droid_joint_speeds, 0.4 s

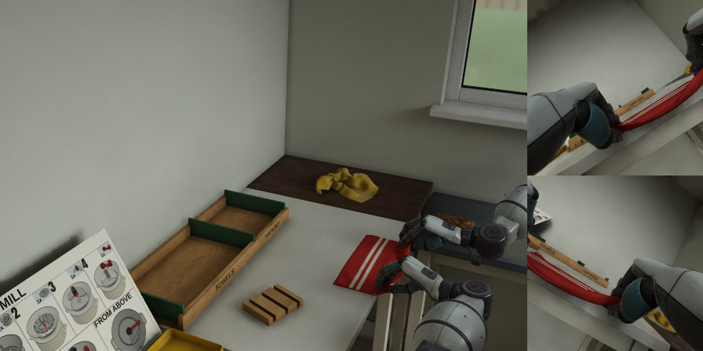R joints -43 105 56 138 -24 -61 110, 705 -257 864, 76 8 -64, 64 6 76, 0, tips 22 43 154, 29 63 155, 6 64 156. L joints 107 37 -92 135 -19 -94 89, 692 -14 864, 76 -6 -64, -64 5 -77, 0, tips 21 -42 154, 30 -61 154, 5 -61 155. Torso joints 254. Base. Camera 342 1371 1803, 43 -81 -41, -88 -48 1

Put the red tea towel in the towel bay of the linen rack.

[0.10, -0.02, 0.03, 0.02, 0.15, 0.05, -0.09, 1.00, 0.000, 0.000, 0.000, 0.000, 0.000, 0.000, 0.000, 0.000, 0.000, 0.09, 0.00, 0.06, 0.02, 0.14, -0.01, -0.03, 1.00, 0.000, 0.000, 0.000, 0.000, 0.000, 0.000, 0.000, 0.000, 0.000, -0.002, 0.000, 0.000, 0.000]
